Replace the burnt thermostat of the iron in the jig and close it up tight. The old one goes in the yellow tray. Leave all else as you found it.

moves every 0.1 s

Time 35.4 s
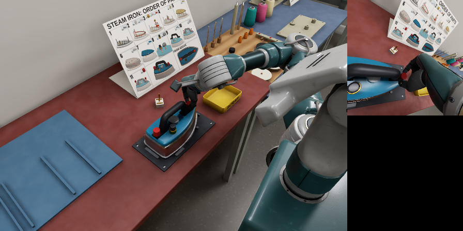C547 R514651408501600500462501592010t516529625i515564625m507545563r490542556l478542551e595613424

Rt499506499i500496500m500499511r500498510l501497509
hold
Rt499501500i500499500
Rt500506498i501495498r500500501l500500501
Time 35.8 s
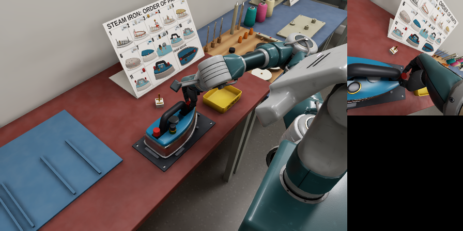C547 R513651408501600500461501592007t516531625i515563626m507544574r490540566l479539559e595613424

Rt501511497i502489497m500500497r500500497l500500498
Rt501515495i503486495l501500497
Ri502487496m500500497r500500497
Ri502486495m500500497r500500497l501501497
Rm500500497
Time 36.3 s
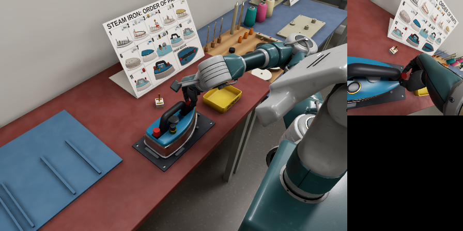C547 R514651408501600500462501592006t516532624i516561625m507544570r490540562l479539556e595613424

Rm500500497r500501497l500500498
Rm500500497r500501497l500500498
hold
Rm500500497r500501497l500501498
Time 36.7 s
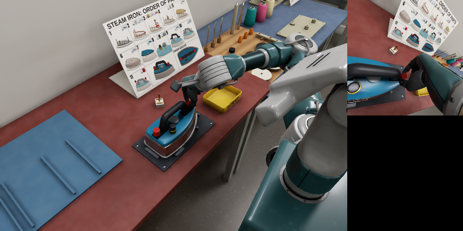C547 R514651408501600500461501592006t516532624i516561625m507544566r490541558l479540553e595613424

hold
hold
Rm500501498r500501499l500501499
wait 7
R500499499500493500500
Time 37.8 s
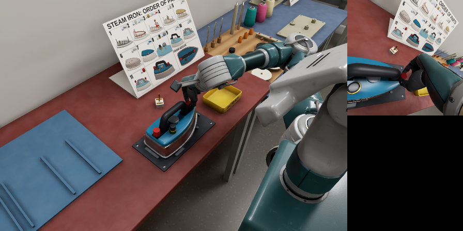C547 R514651408501600500461501592006t516532624i516561625m507545562r490543556l478541551e595613424

R500499499499481500500
R500499499500473500500
R501499498500470501500
R501499498500468501500
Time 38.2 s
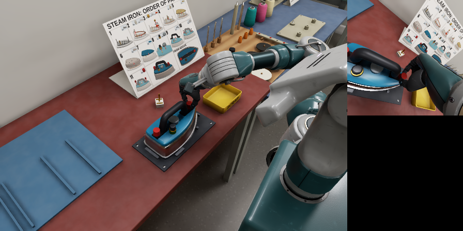C547 R513651408501600500432501573006t516532624i516561625m507545562r490543556l478541551e606615421

R501499498500467500500
R501499498500468500500
R500499499500479501500
R500499499500492501500
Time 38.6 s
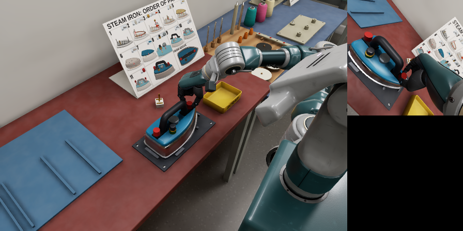C547 R514651408501600501408501539006t516532624i516561625m507545562r490543556l478541551e615616417

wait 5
R500498499
hold
R500498498
R500497498
hold
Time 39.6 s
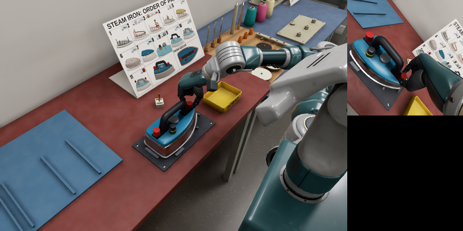C547 R513651408501600501407501538006t516532624i516561625m507545562r490543556l478541551e616616417

R500500498
hold
hold
R500499499
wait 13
Rt500509498i501492498
Rt500501500i500499500
Rt500499500i500501500
hold
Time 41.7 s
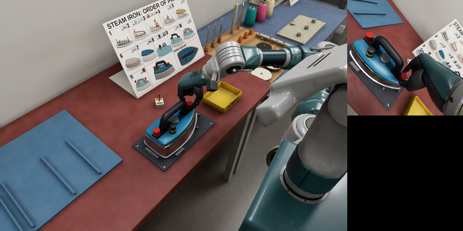C547 R513651408501600501407500538009t516530624i516563625m507545562r490543556l478541551e615616417

hold
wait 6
R500500498500504500500
R500500498500513500500t500502499
R500500499500520500500
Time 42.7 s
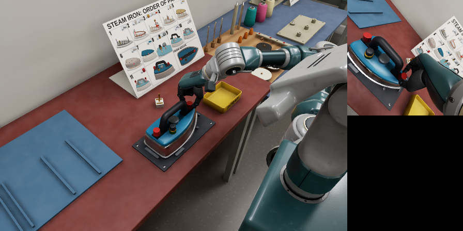C547 R513651408501600500411500546009t516530624i516563625m507545562r490543556l478541551e614616417

R500499499500523500500i500499499
R500499498501523500500
R500499498501523500500
R500499499500523500500t500502500m499499512r500498510l501498508
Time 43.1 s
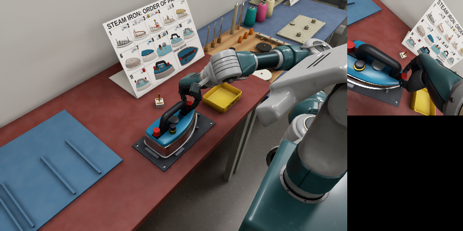C547 R513651408500600500432500573009t515530624i516563625m507545562r490543556l478541551e606616421

R500500499500524499500t501507499i501494499m499499510r500498508l501498507
R500500499500524499500t502512497i502489497m500500504r500500503l500500502
R500500498500520500500t502513496i501488497m500500497r500500497l500500498
Ri501490497r500500497l500500498
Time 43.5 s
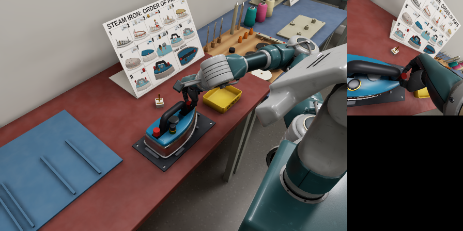C547 R513651408500600500460500591006t514531624i516562625m506544569r490541562l479540556e596615424

R500499499500503499500t503509498i501492498m500500497r500500497l500501498
Rt502507499i500495499m500500497l501501498
Rt502505499i500497499m500500497r500501497l500501498
Rt502504499i500498499m500501498
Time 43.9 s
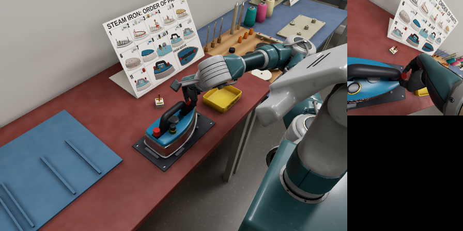C547 R513651408501600500462501592007t515531624i515562625m506544566r490541559l479541553e595615424

Rt501503499i500499499m500501500r500501500
Rt501502499i500499500m500500502r500500502l500499502
Rm500499503r500499503
Rt502506499i501495499
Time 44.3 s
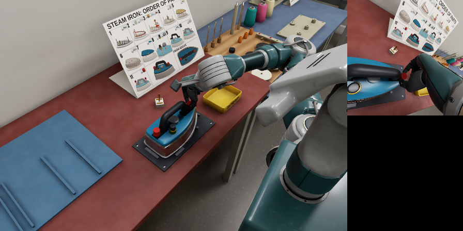C547 R513651408501600500462501592008t515530624i516563625m507543567r490541560l478540555e595615424

Rt502508498i501494498m500500499r500500499l501501499
Rt501510498i501491498m500501498
Rt501513496i501489496m500501498r500501498l500501498
Rm500501498r500501498l500501498
Rt502514496i502488496m500501498r499501498
Rr499501498
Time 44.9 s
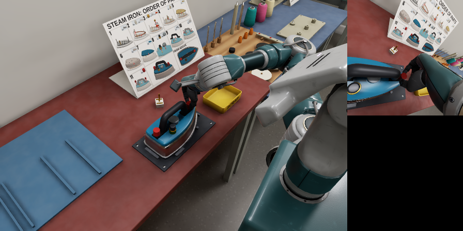C547 R513651408501600500462501592007t515531624i516561624m507545564r490542557l479542552e595615424

Rm500500499l500500499
Rm500500499
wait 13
R500499498501495500500
R500500498500485500500
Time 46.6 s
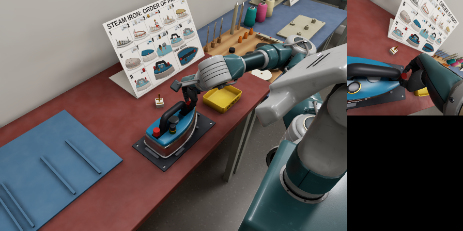C547 R513651408501600500459500591007t515532624i516561624m507545563r490543556l478542551e595615424

R500500498500476500500
R501499498500472500500
R501499498500470500500
R500499498500468501500t499512496i502487496
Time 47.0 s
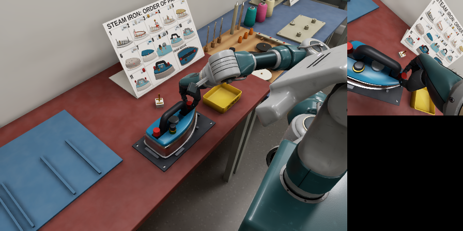C547 R514651408502600500427501568006t516532624i515562625m507545563r490543556l478542551e607616420

R500499498500467501500
R500499499500474501500
R500499499500487501500
R500499499500496500500
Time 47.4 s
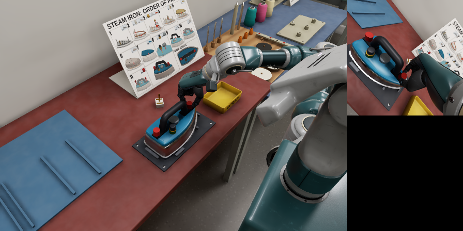C547 R514651408500600501408500538006t515532624i515562625m507545563r490543556l478542551e615617417

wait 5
R500498499
hold
R500497499
hold
R500500499
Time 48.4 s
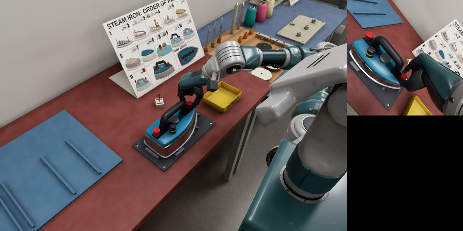C547 R513651408501600501407501538007t516532624i515561625m507545563r490543556l478542551e615617417

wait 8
Rt501513496i502488496
hold
hold
hold
hold
hold
hold
hold
Rt500507498i501494498
Rt501500500i500499500
Rt500499500i500501500
hold
Ri500499500
Rt500501500
Rt500502500
hold
hold
Rt499502499i500498499
hold
hold
hold
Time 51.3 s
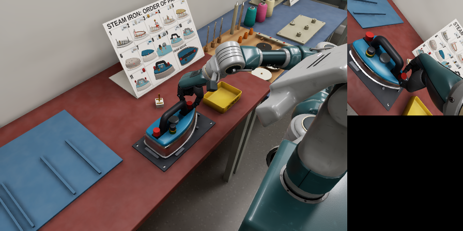C547 R513651408501600501407500538009t516530624i515562625m507545563r490543556l478542551e615617417

R500499499500502500500t499503499
R500500498500509500500t500503499
R500500498500518500500
R500499499500522500500i500497499
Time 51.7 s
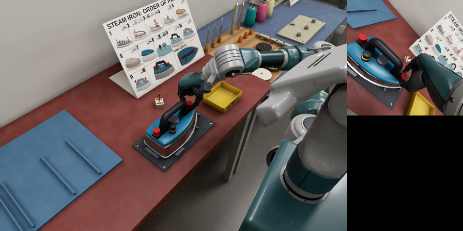C547 R513651408501600500416501554008t515530624i515563625m507545563r490543556l478542551e613617418

R500499499501523500500t500501500i500499500m499498511r500497510l501497509
R501499499501523500500t501506499i501496499m500498510r500498509l501497508
R501499499500521500500t501511497i501491497m500500504r500500503l500499503
R500499498500513500500t502513496i502488496m500500497r500500497l501500497
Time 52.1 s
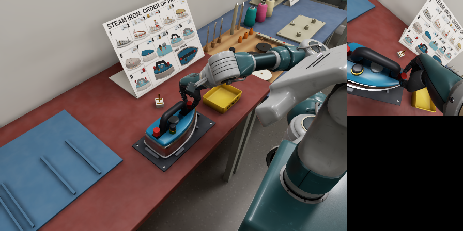C547 R514651408501600500437500577006t515531624i516562624m507544570r490541563l479539557e605617421

Rt501511497i501490497r500500497l501501497
Rt502511497m500500497r500500497l501501498
Rm500500497r500501497l500500498
Rt502510497m500500497l500500498
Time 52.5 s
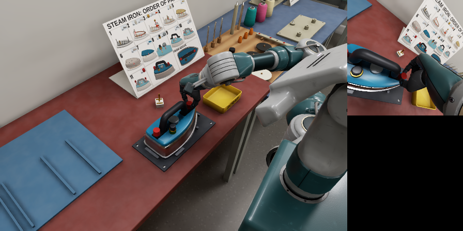C547 R514651408501600500438500578006t515532624i515562624m507543566r490541559l479540554e604617422

R500499499t501509498i501491498m500500497r500501497l500500498
Ri501492498m500501498l500501498
Rt501508498i501493498m500501498r500501498
Rt502506499i501496499m500501499l500501499
Rt501504499i500497499m500501500r500501500l500501500
Rm500500502r500500501l500500501
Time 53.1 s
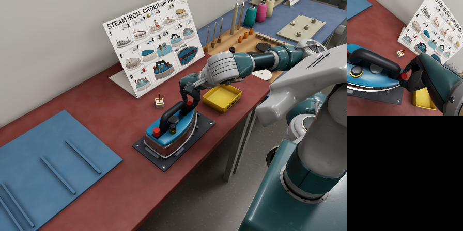C547 R514651408501600500438500578008t515531624i515562625m507545564r490542557l478541552e604617422

Rt501509498i501492498
Rt501513496i502488496m500500501
Rm500501499r500501499l500501499
Rt501514496i502488496
Rm500500499
Rm500500499r500500499
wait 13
R500499499500495500500
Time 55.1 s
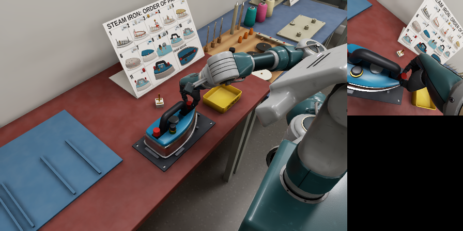C547 R514651408501600500438500578007t515532624i516561625m507545563r490543556l478542551e604617422

R500500498500486500500
R501500499500480500500
R500499499500477500500
R500499498500477500500
